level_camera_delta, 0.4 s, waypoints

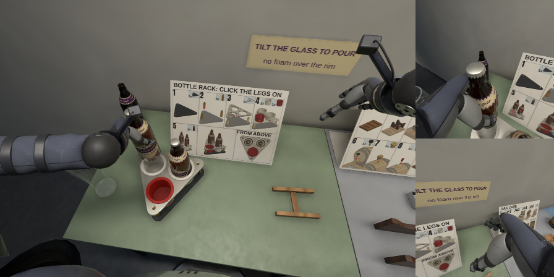R 321 365 362, -29 90 31, 74 0 67, 89, tips 15 -6 125, 21 97 127, 4 100 126, -12 100 121, -27 97 106. L -201 509 379, 39 85 36, 66 1 -75, 59, tips 15 -11 124, 21 -83 125, 4 -87 125, -13 -83 121, -28 -81 109. Base. Head 9 54. Camera 1599, 0 81 58, 100 0 0

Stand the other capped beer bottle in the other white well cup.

R500500500500500500499t500500500i500504498m500500500l499503499 L506515479500500500485t503468493i499518497m501511498r501504500l500500500 B500500500
